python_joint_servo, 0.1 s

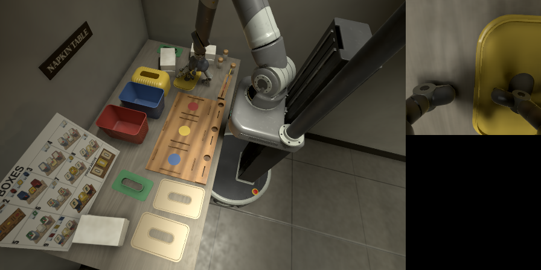R joints 31 41 -8 124 16 19 -57, 397 -265 7, 1 0 -100, 100 -10 1, 47, tips 0 -36 158, 30 124 158, 0 34 160, -30 125 156. Torso joints 777. Base. Camera 204 553 836, 7 -48 -88, -96 -26 7
arm.servo_j([0.543, 0.715, -0.141, 2.160, 0.287, 0.326, -0.988])
arm.gripper.move(0.047)
arm.move_thumb(0.000, -0.036, 0.158)
arm.move_index(0.030, 0.124, 0.158)
arm.move_middle(0.000, 0.034, 0.160)
arm.move_ring(-0.030, 0.125, 0.156)
torso.move(0.777)
base.move(0.000, 0.000, 0.000)

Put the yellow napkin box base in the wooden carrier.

arm.servo_j([0.536, 0.717, -0.147, 2.157, 0.285, 0.330, -0.985])
arm.gripper.move(0.048)
arm.move_thumb(0.000, -0.037, 0.158)
arm.move_index(0.030, 0.130, 0.152)
arm.move_ring(-0.030, 0.125, 0.157)
